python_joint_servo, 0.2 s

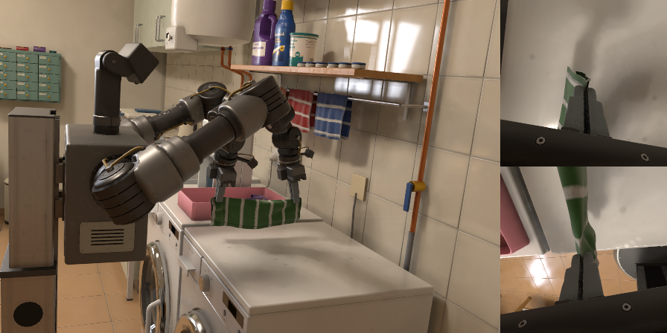R joints 123 -7 -100 101 -50 19 28, 402 154 1002, 3 34 -94, 2 -94 -34, 2. L joints 118 12 -119 73 -69 20 -27, 669 164 992, 25 0 -97, 2 -100 0, 3. Torso joints 637. Base. Camera -50 -1242 1375, 36 92 -18, 93 -35 8
right.servo_j([2.141, -0.130, -1.743, 1.756, -0.874, 0.333, 0.489])
right.gripper.move(0.002)
left.servo_j([2.059, 0.212, -2.070, 1.275, -1.202, 0.343, -0.479])
left.gripper.move(0.003)
torso.move(0.637)
base.move(0.000, 0.000, 0.000)

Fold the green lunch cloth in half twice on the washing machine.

right.gripper.move(0.000)
left.gripper.move(0.000)
